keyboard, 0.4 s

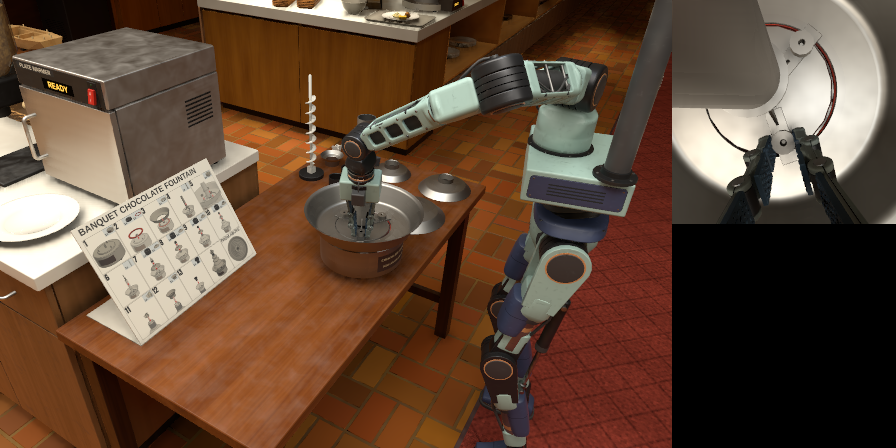R 75 783 1186, 5 98 22, 98 -1 -18, 23. Base. Camera 923, 1 54 84, 100 -1 0

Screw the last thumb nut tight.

> a1 e16 x6
